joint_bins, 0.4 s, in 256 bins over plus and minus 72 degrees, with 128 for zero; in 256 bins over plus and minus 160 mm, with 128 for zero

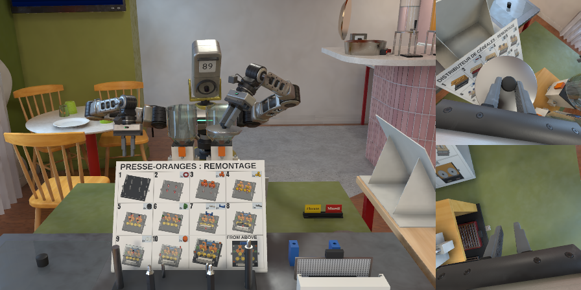R joints 129 75 -104 125 99 -93 49, 378 -300 221, 29 0 -96, 0 -100 0, 22. L joints 123 32 -92 68 122 -76 -17, 556 101 393, 35 -53 -77, -84 -54 -2, 27. Torso joints 234. Base. Camera 1909 116 762, -95 -3 -31, -3 100 -2

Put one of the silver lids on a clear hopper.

128 128 128 128 128 128 128 51 135 110 137 118 139 117 123 41 128 128 128 128
